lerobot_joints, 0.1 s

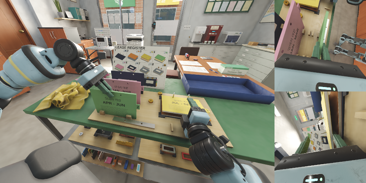R joints 82 19 -61 116 -13 -65 -32, 607 9 74, 93 34 -12, -11 -4 -99, 74. L joints 103 83 -46 119 119 -79 -30, 437 309 142, 20 -58 -79, -94 -35 2, 8. Torso joints 280. Base. Head 32 35. Camera 227 46 377, 70 43 -57, 53 -85 0
{"right_j1.pos": 81.6, "right_j2.pos": 19.0, "right_j3.pos": -60.9, "right_j4.pos": 115.9, "right_j5.pos": -13.2, "right_j6.pos": -64.9, "right_j7.pos": -31.7, "right_grip.pos": 67, "left_j1.pos": 103.4, "left_j2.pos": 82.6, "left_j3.pos": -45.6, "left_j4.pos": 119.4, "left_j5.pos": 119.4, "left_j6.pos": -79.3, "left_j7.pos": -29.9, "left_grip.pos": 7, "t1.pos": 279.7, "forward.pos": 0.0, "left.pos": 0.0, "turn_left.pos": 0.0, "pan.pos": 31.8, "tilt.pos": 35.0}

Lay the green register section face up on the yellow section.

{"right_j1.pos": 80.9, "right_j2.pos": 19.6, "right_j3.pos": -61.0, "right_j4.pos": 117.7, "right_j5.pos": -13.6, "right_j6.pos": -65.9, "right_j7.pos": -31.8, "right_grip.pos": 67, "left_j1.pos": 105.3, "left_j2.pos": 81.3, "left_j3.pos": -44.2, "left_j4.pos": 118.7, "left_j5.pos": 119.4, "left_j6.pos": -81.5, "left_j7.pos": -27.6, "left_grip.pos": 0, "t1.pos": 279.8, "forward.pos": 0.0, "left.pos": 0.0, "turn_left.pos": 0.0, "pan.pos": 31.8, "tilt.pos": 35.0}
